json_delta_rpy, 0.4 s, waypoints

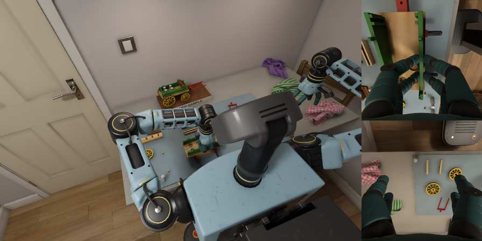R 305 -471 1036, 0 0 -100, 0 100 0, 112, tips 19 -66 131, 19 66 131, -19 66 131, -19 -66 131. L 337 -19 909, 5 1 -100, -100 2 -5, 0, tips 19 7 131, 19 -9 131, -19 -8 131, -19 8 131. Base. Camera -100 190 1629, 66 -16 -74, -33 -94 -8

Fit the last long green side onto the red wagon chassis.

{"right": {"position": {"x": 0.8, "y": 0.0, "z": 0.3}, "rotation": {"roll": -0.1, "pitch": -0.1, "yaw": 0.0}}, "left": {"position": {"x": 0.1, "y": -0.1, "z": -0.4}, "rotation": {"roll": -0.6, "pitch": 0.4, "yaw": 0.5}, "grip": 0.14, "thumb": {"thumb_x": 0.0, "thumb_y": 8.5, "thumb_z": 0.1}, "index": {"index_x": 0.0, "index_y": -6.7, "index_z": 0.2}, "middle": {"middle_x": 0.0, "middle_y": -7.8, "middle_z": 0.3}, "ring": {"ring_x": 0.0, "ring_y": 7.5, "ring_z": 0.2}}, "base": {"forward": 0.2, "left": -0.3, "turn_left": 0.0}}
